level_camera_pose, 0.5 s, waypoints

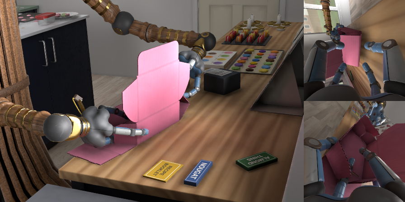R -131 570 1345, 56 33 76, 80 0 -60, 157, tips 0 -80 179, 32 5 189, 0 97 179, -17 7 185. L 59 521 1608, -54 44 -72, -38 64 67, 90, tips 0 55 178, 55 0 179, 0 -55 179, -54 0 179. Base. Camera 1411, -2 34 94, 100 5 0
R467643586556533576580500440157t500500500i500500500m500500500r500500500 L515630652446544428462564567090t500500500i500500500m500500500r500500500 B500500500

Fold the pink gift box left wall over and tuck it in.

R467645586557531576580500440141t500514499m500489502r485498504 L514633649445541427461564566090
